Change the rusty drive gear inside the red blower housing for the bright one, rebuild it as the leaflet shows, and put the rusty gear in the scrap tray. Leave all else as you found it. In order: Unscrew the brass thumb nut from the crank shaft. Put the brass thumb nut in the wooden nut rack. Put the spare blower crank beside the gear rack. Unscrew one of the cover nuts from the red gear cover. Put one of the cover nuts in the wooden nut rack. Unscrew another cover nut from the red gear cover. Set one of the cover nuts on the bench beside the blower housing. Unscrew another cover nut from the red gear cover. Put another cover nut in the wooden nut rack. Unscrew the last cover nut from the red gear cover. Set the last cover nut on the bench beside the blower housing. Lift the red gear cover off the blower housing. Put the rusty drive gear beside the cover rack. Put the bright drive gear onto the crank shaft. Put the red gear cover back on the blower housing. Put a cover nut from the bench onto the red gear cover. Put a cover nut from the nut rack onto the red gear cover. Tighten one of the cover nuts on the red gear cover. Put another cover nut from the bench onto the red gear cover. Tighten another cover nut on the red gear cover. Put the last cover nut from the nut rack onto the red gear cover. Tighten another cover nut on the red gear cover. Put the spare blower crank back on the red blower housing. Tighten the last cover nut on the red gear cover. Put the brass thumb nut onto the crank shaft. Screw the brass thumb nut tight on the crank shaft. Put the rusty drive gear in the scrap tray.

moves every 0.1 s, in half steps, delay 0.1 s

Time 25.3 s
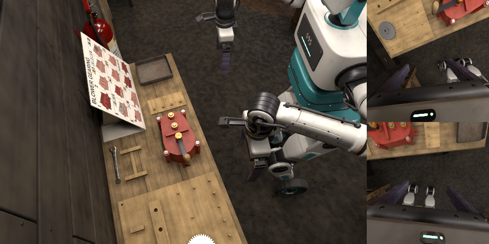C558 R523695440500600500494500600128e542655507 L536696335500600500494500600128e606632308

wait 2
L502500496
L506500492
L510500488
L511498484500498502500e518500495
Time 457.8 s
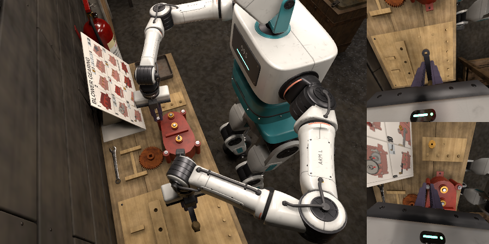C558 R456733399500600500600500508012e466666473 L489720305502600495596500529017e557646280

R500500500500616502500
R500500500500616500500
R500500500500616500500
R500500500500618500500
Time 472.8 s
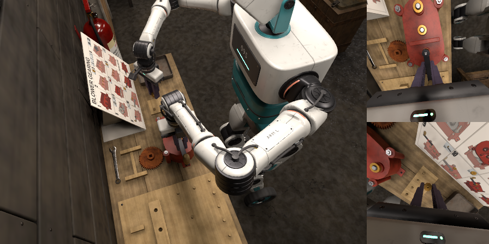C558 R450736433499600500424500565025e474665505 L481730363502600494596500529017e518645305

R537432507500482500500
R533444506500486500500
R528460505500490498500
R520472504500492498500
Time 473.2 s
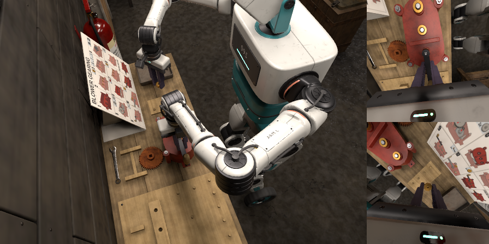C558 R457722435499600500417499555025e475659508 L482730363502600494596500529017e518645305

R510484502
hold
hold
hold
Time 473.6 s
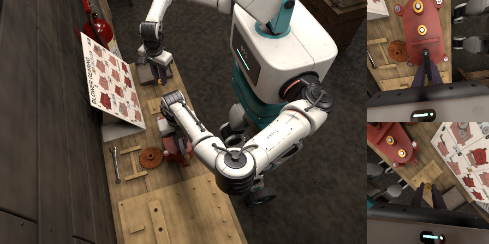C558 R459719435500600500415500553025e475658508 L481730363502600494596500529017e518645305

L500500500500500500538
hold
hold
hold
hold
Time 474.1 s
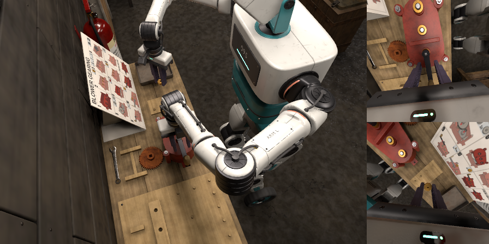C558 R459719435500600500415500553025e475658508 L482730363502600494596500529053e518645305

hold
R503500496500498500500 L500498498
R509498475500494500500 L504482489504500503500
R516498448500490500500 L508466477509498506500
R525496419500486500500e469492429 L507468473522496514500
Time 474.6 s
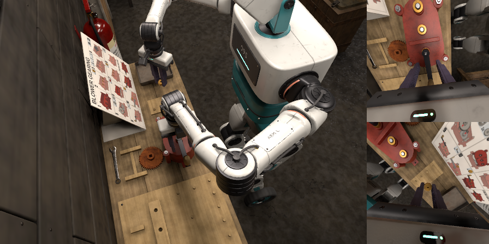C558 R460719433500600500414500551025e474658507 L482728362501600494596501529055e520644303

R531496402500482500500 L504480478532496522500
R532496392500480500500 L504488480538496525500
R535496391500480500500 L503492484538496525500
R535496391498480502500 L503494486538496523500
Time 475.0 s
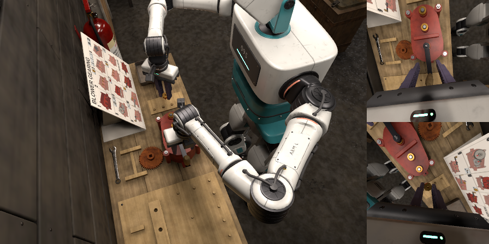C558 R466718413500600501408500540025e467657487 L483723357486598516594508533055e538647288

R535496391498480502500 L503494486538496523500
R534496393498480500500 L503492486540494524500
R534498394498480500500 L505494485541492522500
R529504408498482500500 L505494485543488518500
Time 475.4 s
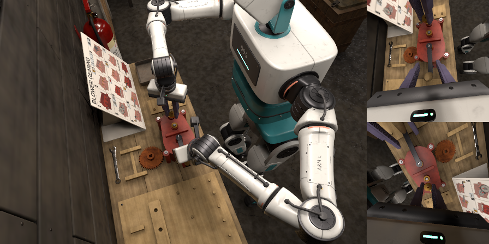C558 R474717389500600501403500525025e466656463 L484722354468585542591514539055e563656278

R522514429498486502500 L503496486546484515500
R512526459498492502500 L501500486550480507500
R503532486 L501504486548478503500
R498522498 L500504488528486501500
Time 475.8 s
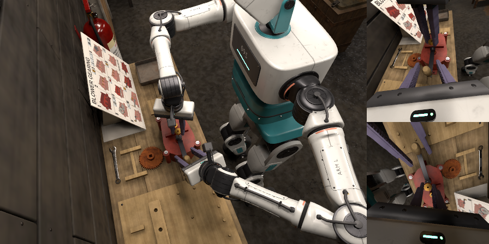C558 R479720373500600500401500515025e469657447 L484721351454562563584507554055e581660278

R500508500 L499502496510494500500
L500498502
hold
hold
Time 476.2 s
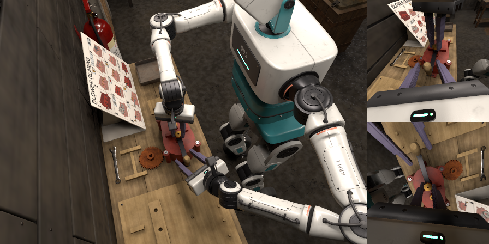C558 R479723373500600500401500515025e469659447 L484722349449553568580500560055e585661278

hold
L500500500500502500460
L500500500500500500460
L500500500500500500460
L500500500500500500460
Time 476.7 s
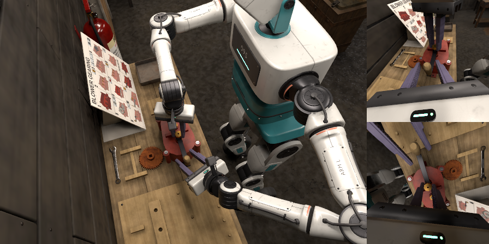C558 R479723373500600500401500515025e469659447 L484721349449553568580500560041e585661278

L500500500500500500470
hold
R500502500
R500504500
R500506500 L500500500498500500500
